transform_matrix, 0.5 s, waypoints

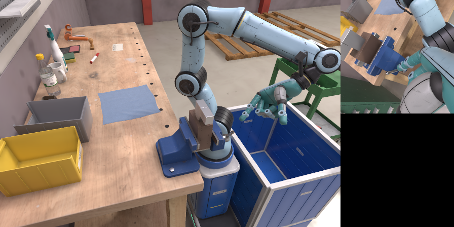R 219 227 166, 62 63 -46, 43 -77 -48, 77, tips 18 -13 147, 25 124 148, 7 40 91, -10 32 94, -22 35 99. Camera 636 685 639, -18 -75 -63, -97 25 -2
matrix: 0.657 0.426 0.622 0.219 -0.100 -0.768 0.632 0.227 0.747 -0.478 -0.462 0.166; gripper: 0.077; thumb: 0.018 -0.013 0.147; index: 0.025 0.124 0.148; middle: 0.007 0.040 0.091; ring: -0.010 0.032 0.094; little: -0.022 0.035 0.099

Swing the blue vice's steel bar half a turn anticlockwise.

matrix: 0.629 0.402 0.665 0.222 -0.095 -0.810 0.579 0.210 0.771 -0.428 -0.471 0.147; gripper: 0.078; middle: 0.007 0.042 0.085; ring: -0.011 0.035 0.085; little: -0.020 0.035 0.090
